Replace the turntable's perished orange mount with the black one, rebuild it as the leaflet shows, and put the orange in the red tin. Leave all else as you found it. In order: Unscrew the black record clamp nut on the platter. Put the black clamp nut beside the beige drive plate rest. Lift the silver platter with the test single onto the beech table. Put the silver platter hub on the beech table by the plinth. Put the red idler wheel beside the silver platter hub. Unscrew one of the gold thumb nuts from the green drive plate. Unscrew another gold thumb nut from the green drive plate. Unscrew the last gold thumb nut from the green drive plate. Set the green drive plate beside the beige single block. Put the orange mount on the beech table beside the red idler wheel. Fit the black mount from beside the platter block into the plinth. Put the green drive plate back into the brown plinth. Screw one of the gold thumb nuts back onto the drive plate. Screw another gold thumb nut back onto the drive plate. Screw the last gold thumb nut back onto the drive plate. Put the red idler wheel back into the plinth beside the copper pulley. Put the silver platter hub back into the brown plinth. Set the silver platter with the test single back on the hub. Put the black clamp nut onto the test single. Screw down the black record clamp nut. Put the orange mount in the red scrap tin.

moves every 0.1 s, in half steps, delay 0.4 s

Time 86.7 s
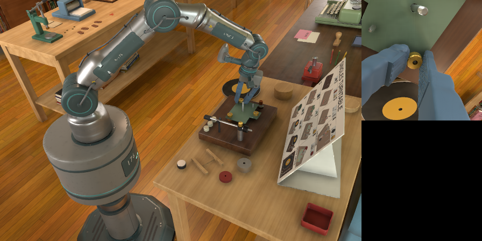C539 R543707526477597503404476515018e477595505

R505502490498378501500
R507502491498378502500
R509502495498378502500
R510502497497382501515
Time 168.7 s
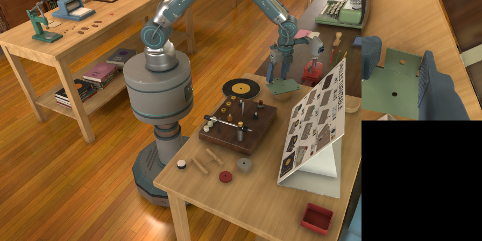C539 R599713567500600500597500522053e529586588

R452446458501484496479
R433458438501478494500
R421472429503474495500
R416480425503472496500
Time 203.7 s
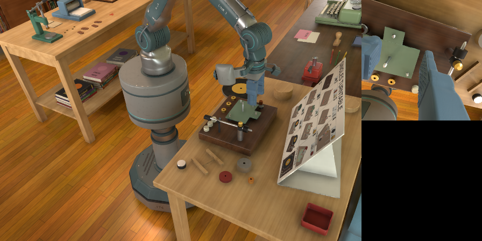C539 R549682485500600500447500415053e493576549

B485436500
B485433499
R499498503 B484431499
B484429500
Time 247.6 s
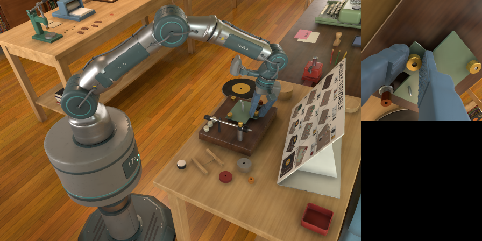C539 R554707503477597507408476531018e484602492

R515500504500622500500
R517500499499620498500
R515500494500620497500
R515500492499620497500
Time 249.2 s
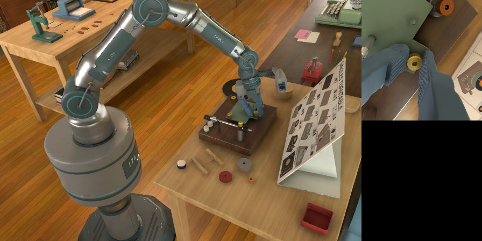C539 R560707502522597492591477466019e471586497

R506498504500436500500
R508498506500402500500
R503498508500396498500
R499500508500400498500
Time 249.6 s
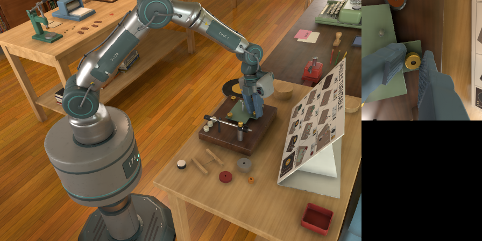C539 R559707499514597481556476420024e473589499

R498500508501402498500
R498502508499402497500
R497502508500402497500
R494502508501400499500
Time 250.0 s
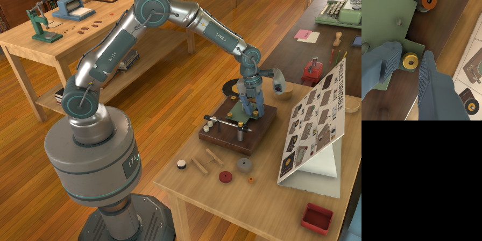C539 R561706502523597494593477473028e470586496

R493502507502398499500
R490502506502390499500
R489502506502382498500
R488500504504378498500
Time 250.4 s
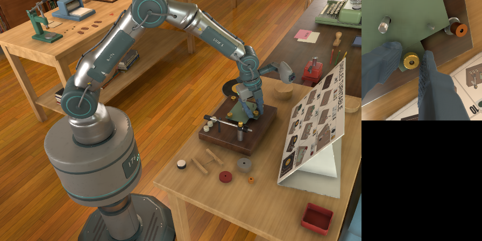C539 R561706504522597507591477533028e471586493

R485500502504378499500
R485500499503378499500
R484500497503378500500
R485500494501378502500
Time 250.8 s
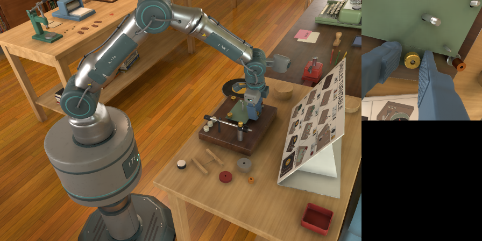C539 R558706506509597520540478589028e474589490

R487502491501378502500
R487498489500380502500
R490496486500380502500
R495496485500380502500
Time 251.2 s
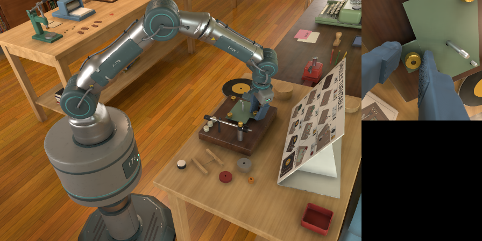C539 R555706505490597521456477587028e479596490

R498500486499380502500
R499502489499380502500
R500502490500380503500
R505502491498378501500
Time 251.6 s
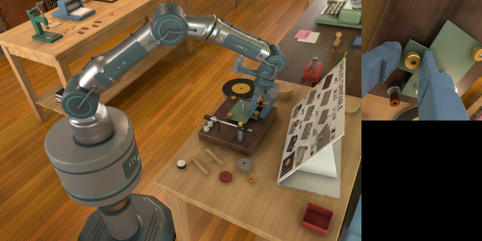C539 R554707503477597505405477519029e483601494

R506502492498378500503
R508502496498378502503
R509504498498384502495
R502506501497424501500
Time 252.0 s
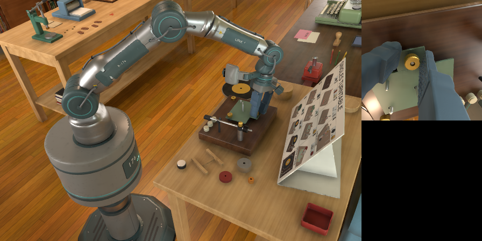C539 R555706499484597484432477430028e481599499

R493508500497470500484
hold
R497502500
hold
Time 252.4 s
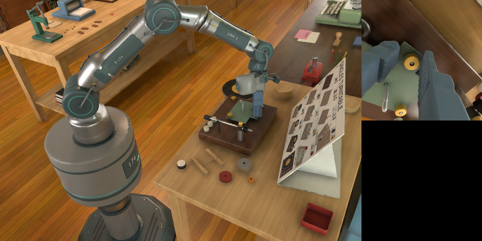C539 R558706499501597477507477403025e477594501

R497502500499502499493
R497502500499502499504
hold
hold
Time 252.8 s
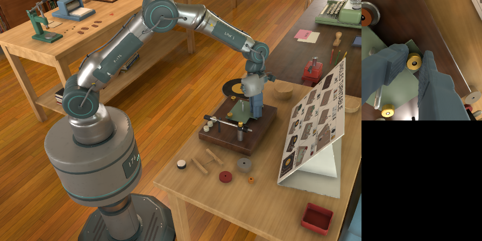C539 R558707499503597476513476404019e476594501

hold
hold
R491502498501550499500
R487502499501600499500
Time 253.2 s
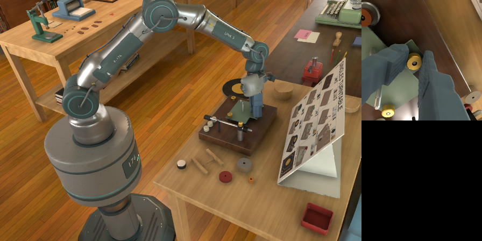C539 R558707499503597476513475404019e476594501

R486502502500620500500
R487502505500622500500
R488502508500622500504
R490502508500622500500
R492502510502624500500
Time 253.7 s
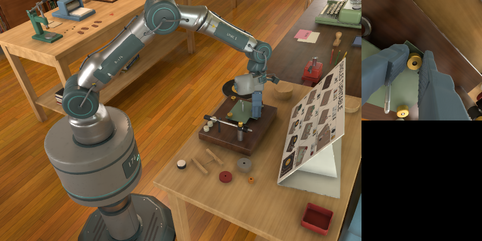C539 R556707499492597477469476408019e480598501

R495502512502624499500
R499502511500622500500
R502502511500622500500
R506502511501622498500
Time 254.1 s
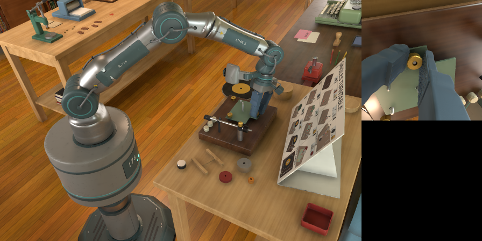C539 R555707501478597489413475456018e483603498

R508502510500622498500
R510502508500624500500
R512502505500624500500
R512502501500622500500
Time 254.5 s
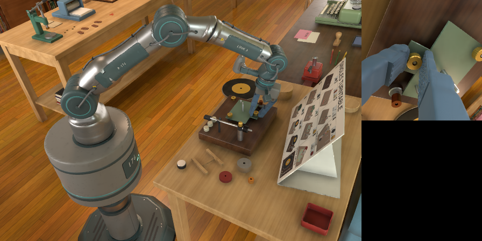C539 R554707503478597510412476540018e484602492

R514504499502622499500
R514504496501622498500
R512504493500620500500
R510504490500614500500
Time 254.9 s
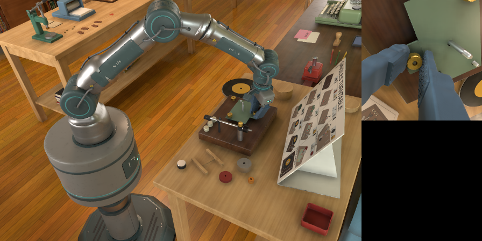C539 R557707505496597523487476596018e477593489

R508504490500606498500
R506502489500600498500
R504502488499598498500
R501502487499596498500
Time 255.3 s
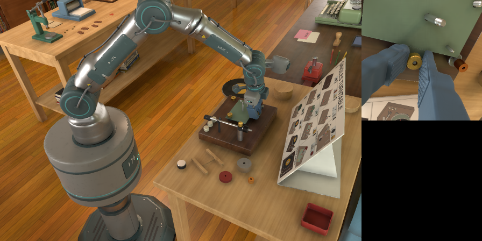C539 R559707505516597518566476571018e472587491

R499502487501596499500
R497502488501596498500
R495502488501602498500
R493502488500610500500
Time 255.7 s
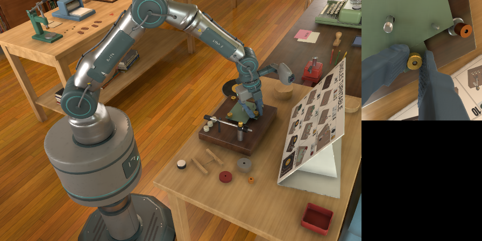C539 R560707503523597504596476517018e470586494

R493502489500592500514
R495500492500550498505
R501498496499496498509
R504504505500440500500
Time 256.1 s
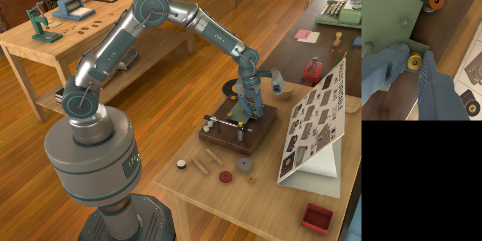C539 R560707501521597488583476450018e471587498

R508504506500406500500
R503500506500398500500
R502502506500402498500
R500502506499404498500
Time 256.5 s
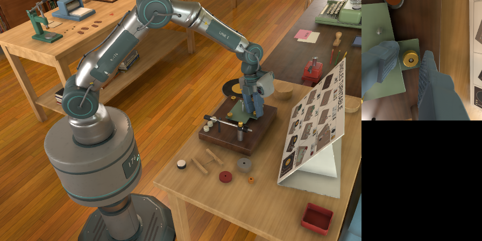C539 R560707500516597482564476427023e472588499

R497502507501406498500
R495502507501406498500
R494502506501404499500
R493502505501400497500
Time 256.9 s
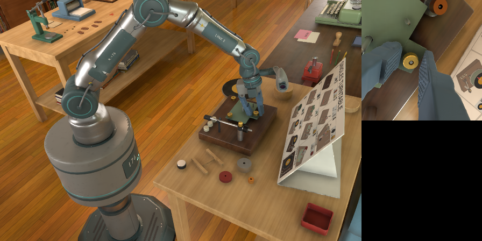C539 R561706502523597495595477481028e471586496

R490502507502392499500
R489502507502386500500
R488502504504380498500
R487502503505378497500
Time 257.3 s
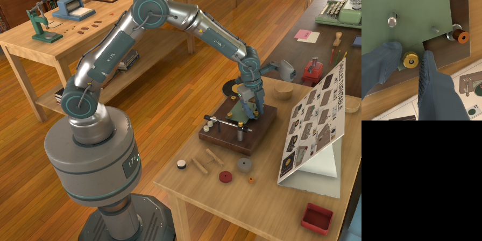C539 R561706504520597511585477547028e471586492

R487504500504378497500
R487504498502380501500
R488502495503380503500
R490502494504378503500
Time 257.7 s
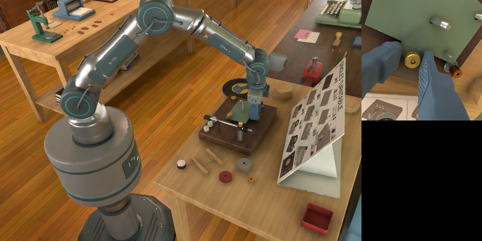C539 R557706506503597523512477597028e477592489

R487500491502378501500
R489496484500380500500
R493496482500380500500
R496498485499380502500
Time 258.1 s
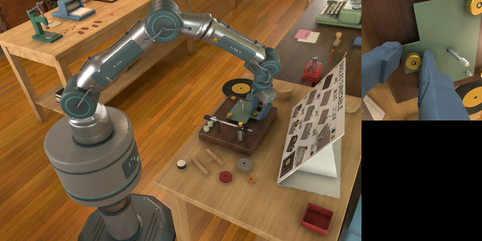C539 R555707505485597518441477578028e481598490

R498502489499380504500
R501502492498380504500
R503504494499378503500
R504504493499378502500
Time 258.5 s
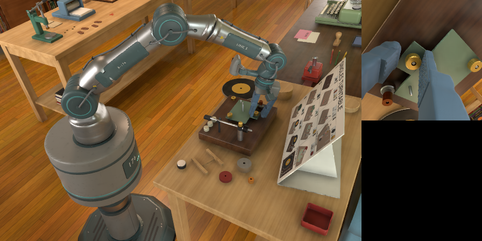C539 R554707502477597500403477502030e483602494

R506504494498378502500
R505506497498380502495
R500506500497414501500
R497508500497462500488
